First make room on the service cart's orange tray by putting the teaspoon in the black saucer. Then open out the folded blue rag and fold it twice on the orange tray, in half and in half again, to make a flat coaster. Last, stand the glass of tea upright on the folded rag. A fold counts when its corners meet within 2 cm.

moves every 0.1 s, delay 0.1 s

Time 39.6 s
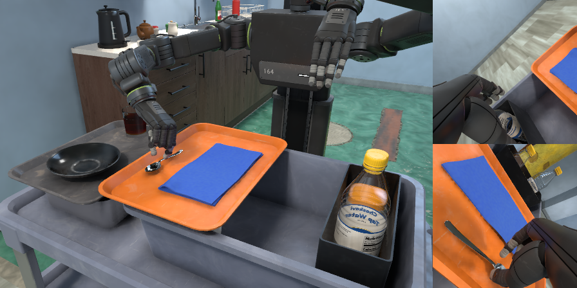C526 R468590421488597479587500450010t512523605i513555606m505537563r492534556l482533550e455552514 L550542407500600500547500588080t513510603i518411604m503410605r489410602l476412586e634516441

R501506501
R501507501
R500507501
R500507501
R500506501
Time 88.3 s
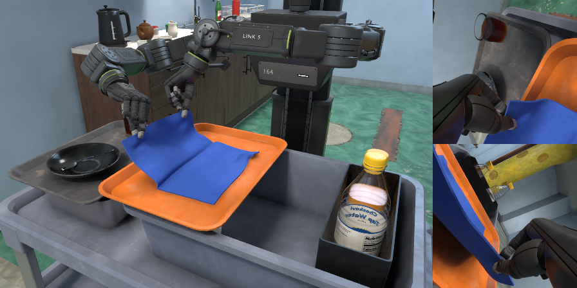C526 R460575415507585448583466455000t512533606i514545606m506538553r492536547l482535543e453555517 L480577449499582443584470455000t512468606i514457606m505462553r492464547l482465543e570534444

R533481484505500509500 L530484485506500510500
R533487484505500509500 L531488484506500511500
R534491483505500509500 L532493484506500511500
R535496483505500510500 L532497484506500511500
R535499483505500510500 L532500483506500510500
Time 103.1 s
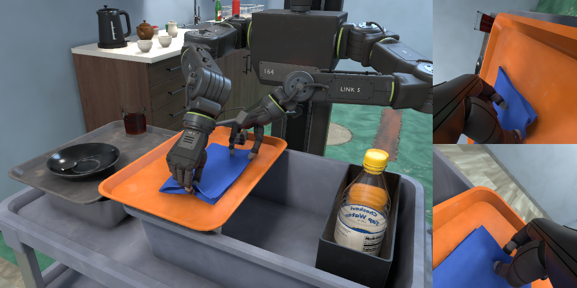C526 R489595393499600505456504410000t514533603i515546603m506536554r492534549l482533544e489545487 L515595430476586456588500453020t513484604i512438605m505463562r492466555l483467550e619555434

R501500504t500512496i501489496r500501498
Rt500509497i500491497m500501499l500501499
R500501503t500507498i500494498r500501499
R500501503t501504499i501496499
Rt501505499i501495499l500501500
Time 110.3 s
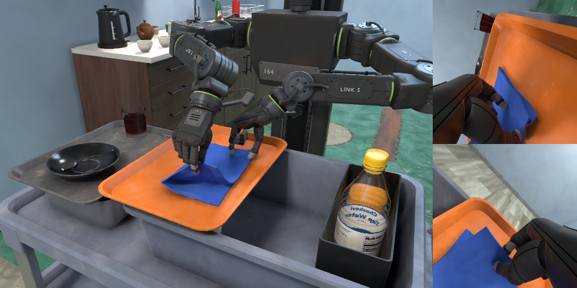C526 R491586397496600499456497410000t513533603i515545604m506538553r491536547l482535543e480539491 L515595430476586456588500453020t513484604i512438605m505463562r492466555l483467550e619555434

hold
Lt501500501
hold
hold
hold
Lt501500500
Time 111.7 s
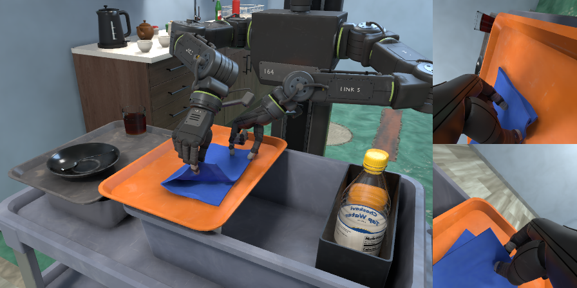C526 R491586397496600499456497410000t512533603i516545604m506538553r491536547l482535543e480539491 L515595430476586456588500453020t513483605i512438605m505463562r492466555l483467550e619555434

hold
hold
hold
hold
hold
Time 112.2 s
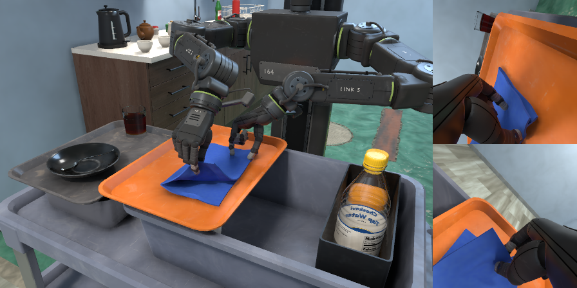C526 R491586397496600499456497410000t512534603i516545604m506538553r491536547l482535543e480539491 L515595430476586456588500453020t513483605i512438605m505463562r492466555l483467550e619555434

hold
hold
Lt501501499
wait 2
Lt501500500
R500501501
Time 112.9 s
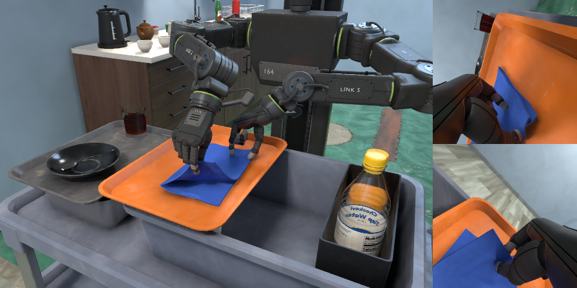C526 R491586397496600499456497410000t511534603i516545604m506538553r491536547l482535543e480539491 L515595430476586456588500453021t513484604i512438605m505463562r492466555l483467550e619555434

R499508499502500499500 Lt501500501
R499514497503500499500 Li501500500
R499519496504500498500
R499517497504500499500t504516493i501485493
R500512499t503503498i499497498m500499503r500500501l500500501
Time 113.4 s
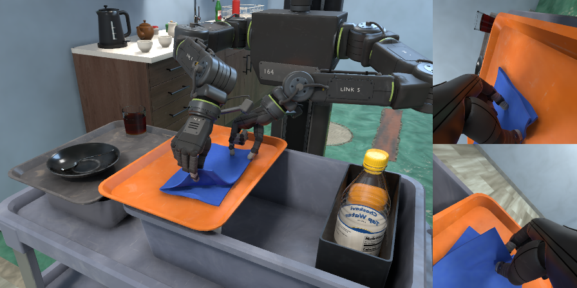C526 R490591395497600502456501410000t511534603i516545604m506538553r491536547l482535543e483541490 L515595430476586456588500453020t513484604i513438605m505463562r492466555l483467550e619555434

Rt502486501i497514501m500498506r501498505l500499503 Li499500500
Rt502478502i497522502m500500506l501498504
Rt501478502i498522502m500500504l500499503
R500499501t500488500i499511500m499500505r500500502
Rt500496500l500500501
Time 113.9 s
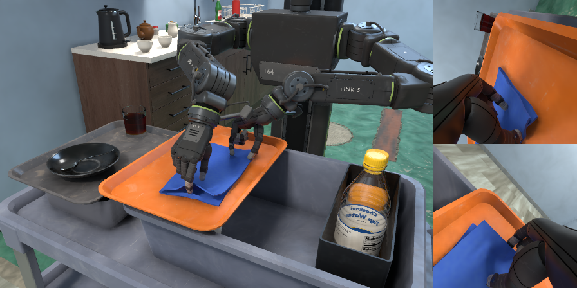C526 R490593395498600504456503410026t513513605i512566606m506536559r492534552l482534547e485543489 L515595430476586456588500453020t513484604i512438605m505463562r492466555l483467550e619555434

Rr500500503l501499503
hold
hold
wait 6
R500500503
R501500503
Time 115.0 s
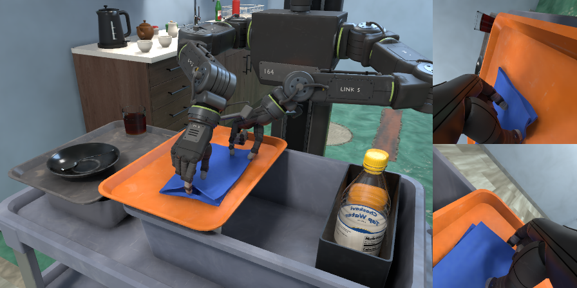C526 R491593395498600504456502410028t513511605i512568605m505536563r492534555l482533550e485543489 L515595430476586456588500453020t513484604i512438605m505463562r492466555l483467550e619555434

R501500504
R502500504
R502501504
R502501504
R501501504
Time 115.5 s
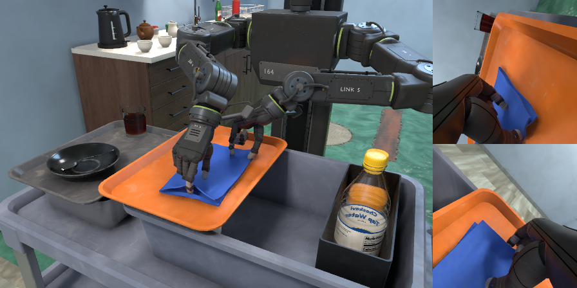C526 R491594396498600504456502410028t513511605i512568605m505536563r492534555l482533550e484543489 L515595430476586456588500453020t513484604i512438605m505463562r492466555l483467550e619555434

R501501504
R501500504
hold
hold
hold
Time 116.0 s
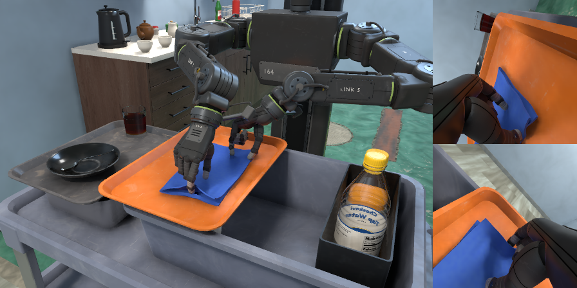C526 R492594397498600504456502410028t513511605i512568605m505536563r492534555l482533550e483543490 L515595430476586456588500453020t513484604i512438605m505463562r492466555l483467550e619555434

R500500502
R500502502
R500504502
R500505501
R500506501
R500505501
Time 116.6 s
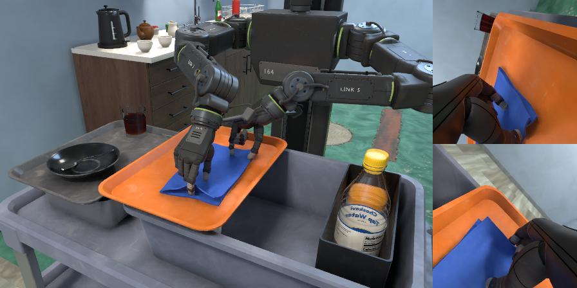C526 R492595397497600504456502410028t513511605i512568605m505536563r492534555l482533550e483544490 L515595430476586456588500453020t513484604i512438605m505463562r492466555l483467550e619555434

R500505502
Ri501500501
R500504502t500502500i501499501
R500503502t500506499i501494500m500500499
R501503503t501514498i502486498m500500498r500500498l500500498
Rt502523495i503477495m501500497
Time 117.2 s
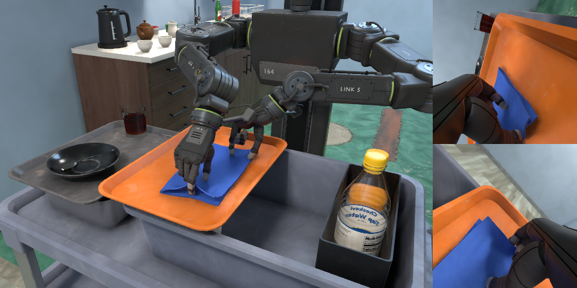C526 R492595397497600503456502410022t512515604i513563605m505536562r492534555l482533549e483544490 L515595430476586456588500453020t512484604i512438605m505463562r492466555l483467550e619555434

R501503504t502526493i503475493r500500498l501500498
R501502504t501518495i501485496m500500497r500500498l501500498
R501501504t500507499i500496500
R501502504t500503500i500500501m500500499
R501502504t500497501i499506502m500500502r500500502l500500501 Li501500500
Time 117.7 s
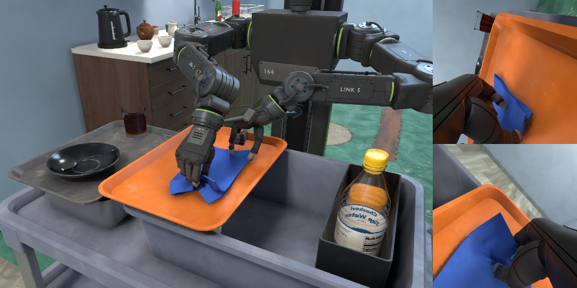C526 R492596397497600504456502410000t513531602i514547602m505536558r492534552l483533547e482544490 L515595430476586456588500453020t512484604i512438605m505463562r492466555l483467550e619555434

R501502504t500490503i499511503m500501503r500499502 Lt502499501
R501502505t500491503m500501503r500499502 Lt502499500
R501503504t500491502i499509502m500500502r499500502l500500502
R501504504t500495501i499505501 Li499501500
R501503504t500495501m500500501 Lt501500500
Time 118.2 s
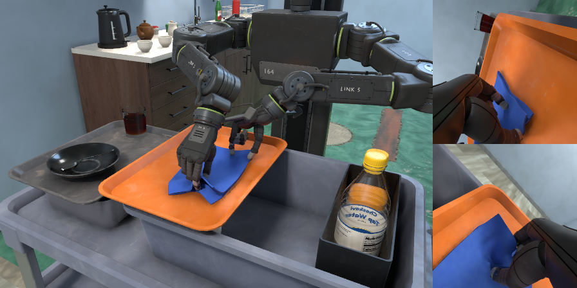C526 R493595398497600504456502410009t513524604i513555605m505537562r491534555l482533549e481544491 L515595430476586456588500453020t513483605i513438605m505463562r492466555l483467550e619555434

R501503504t500502500i499501500l500500501
R501503504t501512497i501491498m500500499r500500499l500500499
R501503504t502520493i503481494m500500497r500500497l500500498 Lt500501500
R501503504t503523490i504478491
R501501504t502518492i503483492m500500497r500500498l501500498
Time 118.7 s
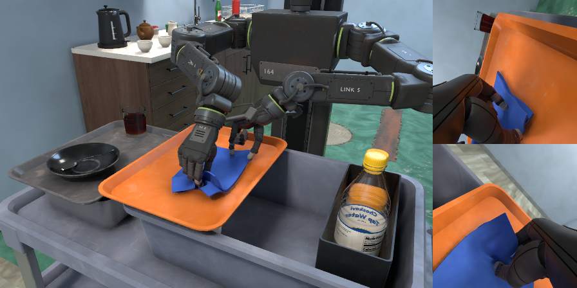C526 R493596399498600504456502410000t513533602i514548603m506537560r491534553l482533548e481543491 L515595430476586456588500453020t513483605i512438605m505463562r492466555l483467550e619555434

Rm500500497r500500498l501501498
R501502503r500500498
Rt503518492i504482492m500500497r500500498l500500498
Rr500500498l500500498 Li501500500
R500502502t503519492m500500498r500500498
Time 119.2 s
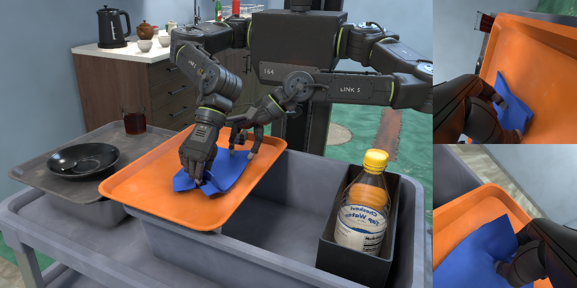C526 R494596400497600504456502410000t513534602i514548603m506537556r492534550l482533545e480543491 L515595430476586456588500453020t513483604i512438605m505463562r492466555l483467550e619555434

Ri504481491m500500498r500501498
Rl500501499
Rt503519491i504480491m500501498 Li499500500
Rr500501499
Rl500501499
Rt503520491r500501499 L500499501
R500498502r500501499 L500493500
R500493503i504479490 L501484500t500502500i500499500
R500488504 L507477495t500507500i500494500
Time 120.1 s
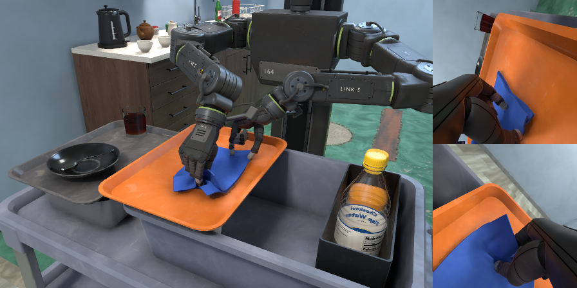C526 R494595400497600504456502410000t512534603i513549604m506538553r492536547l482535543e480543491 L515594430476586456588500453020t513484604i512438605m505463562r492466555l483467550e619555433

R501484505499500500500t503521490 L514473490501500499500t500506500
R502482506497500501500 L525475480502500499500
R503482507495500502500 L534478471503500498500t500501500
R503484508494500502500 L539482466504500498500
R502485508494500502500 L539484466504500498500
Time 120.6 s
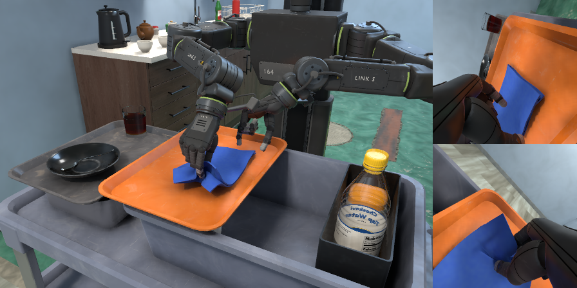C526 R494589401496600500456499410000t513534603i514549604m506538553r492536547l482535543e477540493 L524585423477588458588500453029t513490604i512432605m505463562r492466555l483467550e628550434

R502489507496500502500i504478489 L534487471503500498500
L526490478502500498500
L516493487
L508496493
L503498498
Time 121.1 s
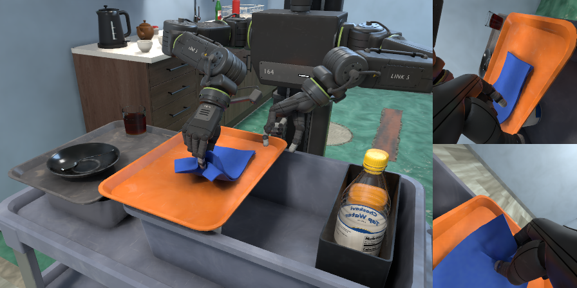C526 R495586403494600496456494411000t512534603i514549604m506538553r492536547l482535543e475538495 L535581413479590461588500453029t513490604i512432605m505463562r492466555l483467550e635549436

hold
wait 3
R500499501
R500499500
hold
hold
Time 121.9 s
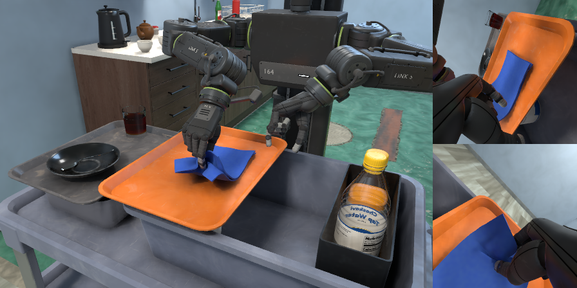C526 R495586403494600496456494411000t512534603i514549604m506538553r492536547l482535543e475538495 L536581413479590461588500453029t513490604i512432605m505463562r492466555l483467550e635549436

hold
L494501509498500501500t500501500i500498500
L487502518496500502500t500507500i500493500e494498498
L479503529493500504500t500509500i500491500
L473504536491500505500
L469506541490500506500
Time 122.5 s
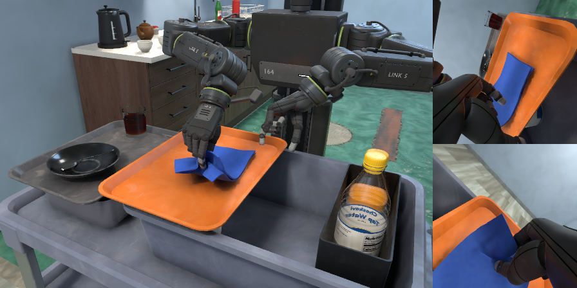C526 R495586402494600496456494411000t512534603i514549604m506538553r492536547l482535543e475538495 L532581417478588458588500453038t513495605i512426606m505463562r492466555l483467550e634548436

L467506542489501506500
L468506538491501506500
L470506533
L471507528496500503500
L472508524
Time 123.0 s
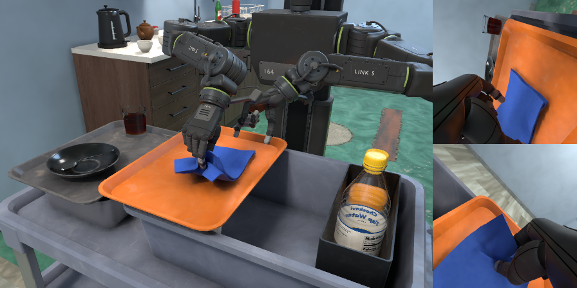C526 R495586402494600496456494411000t512534603i514549604m506538553r492536547l482535543e475538494 L519584432472580447588500453043t513499604i512423605m505463562r492466555l483467550e623552434

L474510520
L478512516
L485515512
L491517508
L496517504
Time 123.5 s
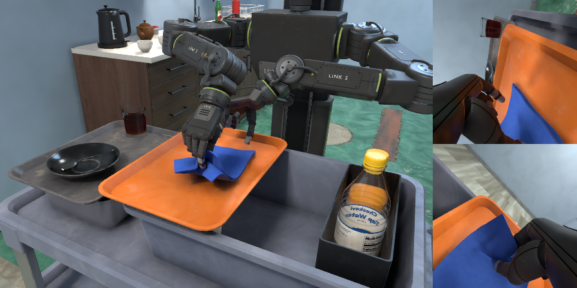C526 R495586402494600496456494411000t512534603i514549604m506538553r492536547l482535543e475538495 L510588438471579446588500453043t513499604i512423605m505463562r492466555l483467550e614556433

L499516502
L500513501
L500510501
hold
L500503501
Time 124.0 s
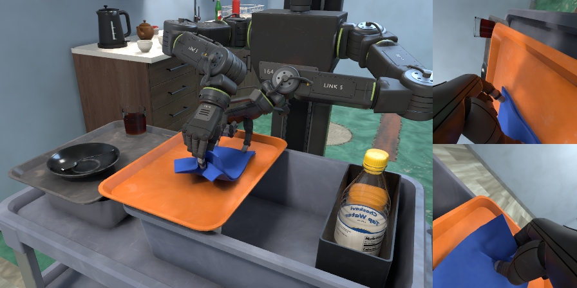C526 R495586402494600496456494411000t512534603i514549604m506538553r492536547l482535543e475538495 L509595439471579446588500453043t513499604i512423605m505463562r492466555l483467550e613560434

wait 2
Li501500500
hold
R500499502499500500500
R502493507498499501500
R504487513496499502500 Li501501500
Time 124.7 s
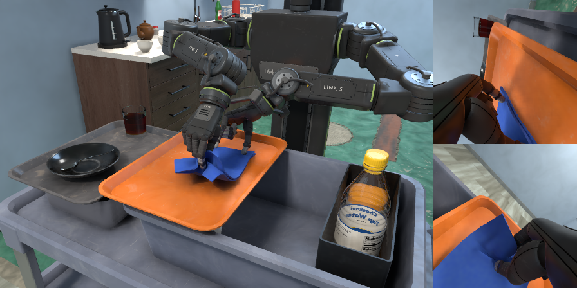C526 R495586403494600496456494411000t512534603i514549604m506538553r492536547l482535543e475538495 L509595439471579446588500453043t512499604i512423605m505463562r492466555l483467550e614560434

R507484520495499502500e487487510 Lt501499500
R509485524495500502500e485488513 Le499496499
R511490527496500502500e486488513
R512494528497500502500e488488512
R511499527497500501500e491487510
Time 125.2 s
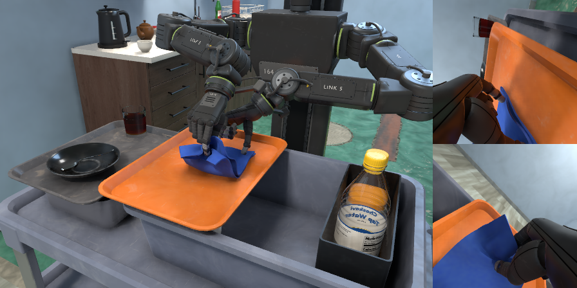C526 R498581410491599489457486411000t512535603i514549604m506538553r492536547l482535543e469533500 L509595439471579446588500453043t513498604i513423605m505463562r492466555l483467550e614559434

R510504525498500501500e493490508
R510507523498500501500e495489507
R509508520498500501500e498487505
R506506514e500489503
hold
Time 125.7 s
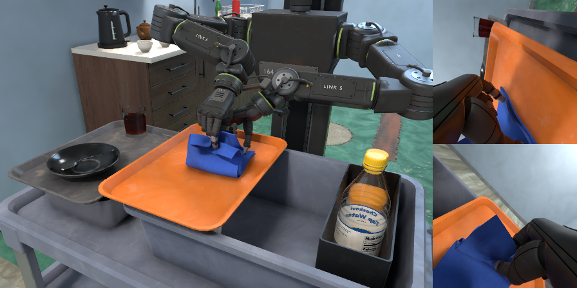C526 R501583419489598485457482411000t512535603i514549604m506538553r492536547l482535543e466528503 L509595439471579446588500453043t513498604i513423605m505463562r492466555l483467550e613559434

R501501504
hold
hold
hold
R501498503501500500500
R502496506503500499500
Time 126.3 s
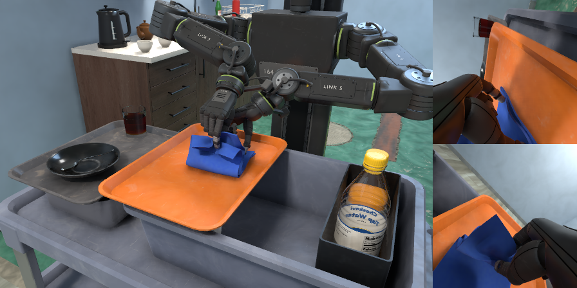C526 R502583420489598485457482412000t512535603i514549604m506538553r492536547l482535543e467527503 L509595439471579446588500453043t513498604i513423605m505463562r492466555l483467550e613559434

R502495508
R502495508503501499500e502491501
hold
L501499501
R501498502501500500500 L506494502
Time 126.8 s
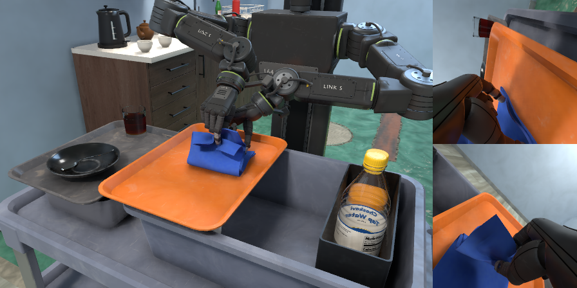C526 R502582423490599489456486411000t512535603i514549604m506538553r492536547l482535543e467525504 L509595439471579446588500453042t513498604i513423605m505463562r492466555l483467550e614559434

L511488502
L521485497
L531485491
L540487484
L545489479501500499500i499500500
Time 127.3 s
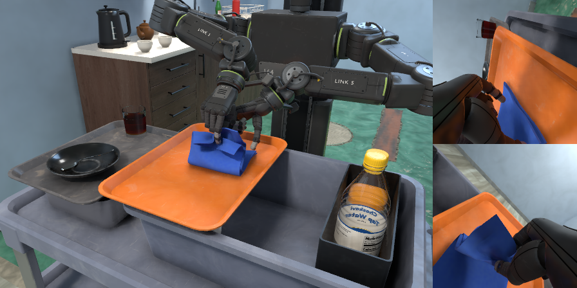C526 R502582423490599490456486411000t512535603i514549604m506538553r492536547l482535543e467524504 L518590436471579445588500453042t513498604i513423605m505463562r492466555l483467550e623556434

L547489475502500499500t499500500
L547488471503500498500
L547485466506500497500
L545483460508500495500
R500501503497500501500e501497500 L534483453512500493500
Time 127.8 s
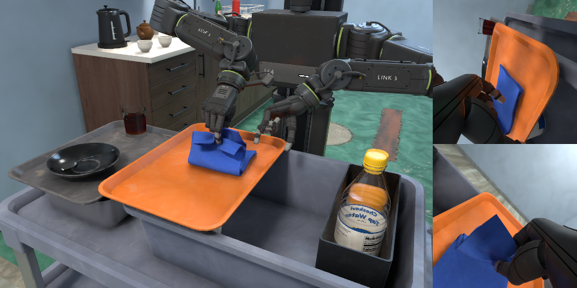C526 R503582423490599490456486411000t512535603i514549604m506538553r492536547l482535543e467525504 L534587426472581449588500453042t512498604i512423605m505463562r492466555l483467550e638551438

R501502505494500503500e501497500 L520484449514500492500
R502503507489500506500e500496501 L500486450516500491500
R503504509485500508500e502494500 L485489454516500491500
R504506511482500509500e505493498 L479492464513500493500
R505507512480500510500e509492495 L481495474510500495500
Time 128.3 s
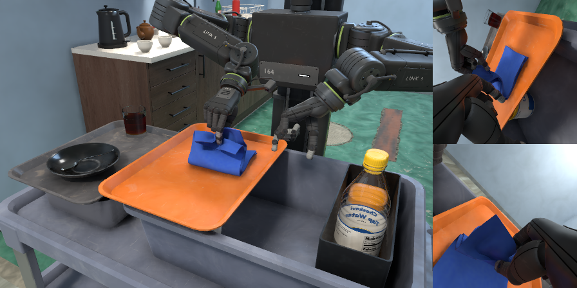C526 R503583424483595475458470415000t512535603i514549604m506538553r492536547l482535543e467522504 L538582406483593468588500452042t512498604i512423605m505463562r492466555l483467550e632546435

R506509513479500510500e510498492 L488496486506500497500
R507509513479499510500e518496487 L494497494
R508511512480499509500e538478481
R507511511482499509500e566460475
R504509509485500508500e578458475
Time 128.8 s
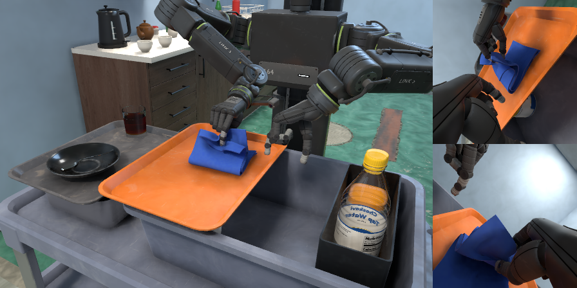C526 R506587428472582450464443426000t512535602i513549604m506538553r492536547l482535543e478516498 L535581402485595474588500452042t512498604i512423605m505463562r492466555l483467550e626546434

R500505507488501506500e574467481
R498501504493501504500e551480489 L500500501
Re529491494
R498499502
hold
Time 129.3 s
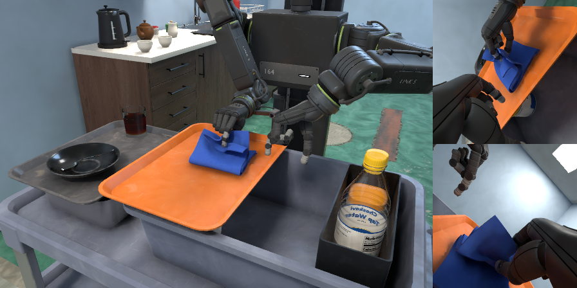C526 R506589429467575442467433433000t512535602i513549604m506538553r492536547l482535543e497507494 L535581402485595474588500452042t512498604i512423605m505463562r492466555l483467550e626546434

hold
hold
hold
hold
L491500502502500498500t500503500i500497500
L480501502504500497500
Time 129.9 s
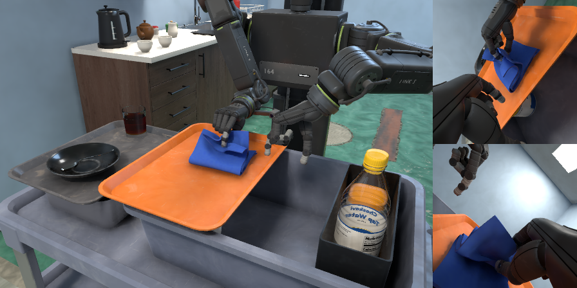C526 R506589429467575442467434433000t512535602i513549604m506538553r492536547l482535543e498507494 L535581402485595473588500452042t512498604i512423605m505463562r492466555l483467550e626546434

L466503503507500495500
L456505504510499494500
L449506505511499493500
L447507507512499493500e429497504
L449507511510500495500
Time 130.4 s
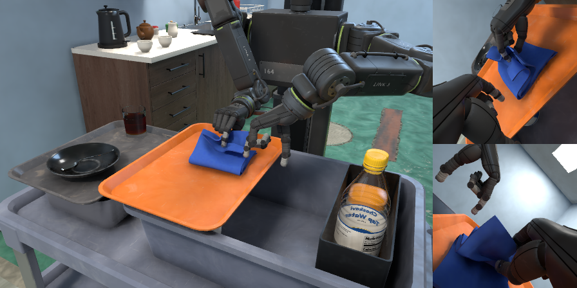C526 R506589429467575442467434433000t512535602i513549604m506538553r492536547l482535543e498507494 L521583402493599485588500453046t512501604i512421605m505463562r492466555l483467550e604546432

L454506514507500496500
R500501502 L458506517
R500504502501500499500e493506499 L462506520
R500506502e489508499 L467506522
R500506502502500498500e488509500 L473507523
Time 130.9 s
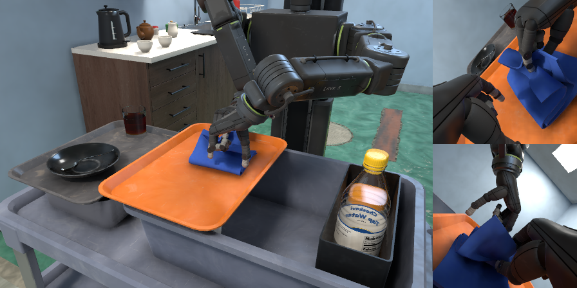C526 R506589429467575443467434433000t512535602i513549604m506538553r492536547l482535543e496508493 L503586408497600494588499453046t512501604i512421605m505463562r492466555l483467550e586546436

Re491507500 L484507523
R500502501 L494508522
L503508519
L506508517
L506505512
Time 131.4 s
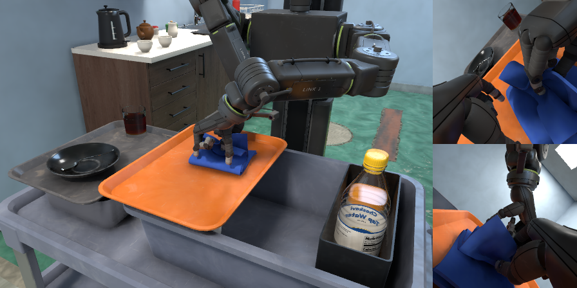C526 R505591430469576444466436432000t512535602i513549604m506538553r492536547l482535543e494509494 L498589415497600493588499453046t512501604i512421605m505463562r492466555l483467550e586547436

hold
hold
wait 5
L501499501
hold
hold
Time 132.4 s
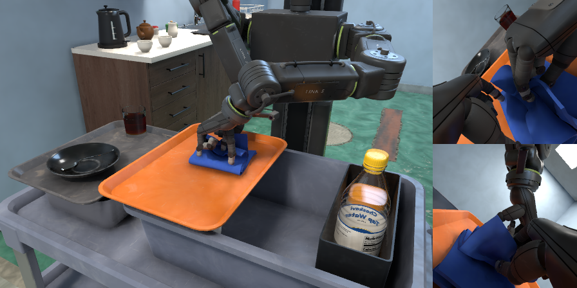C526 R505591429469576444466436431000t512535602i513549604m506538553r492536547l482535543e494510494 L500590418497600493588499453046t512501604i512420605m505463562r492466555l483467550e589548435

L501501502t500501500i500499500
L501503502
L501505502
L501506502
L501506502
L501506502
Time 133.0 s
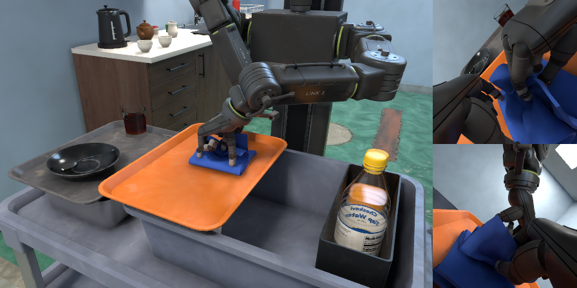C526 R505591429469576444466436431000t512535602i513549604m506538553r492536547l482535543e494510494 L500592418497600493588499453048t512502604i512419605m505463562r492466555l483467550e589549435

L500506502
L500506502e499500501
L500505502
L500505501
L501505501
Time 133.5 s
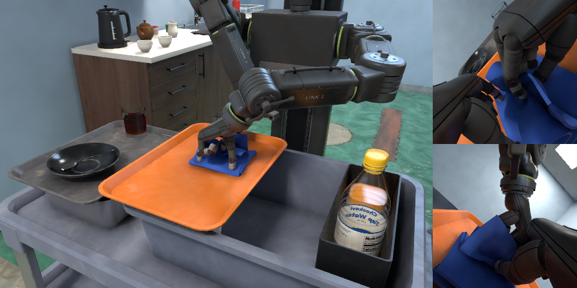C526 R505591429469576444466436431000t512535602i513549604m506538553r492536547l482535543e494510493 L500594418497600493588499453048t512502604i512420605m505463562r492466555l483467550e589549435

Li501500500
Lt501499500
L500500501
hold
hold
hold
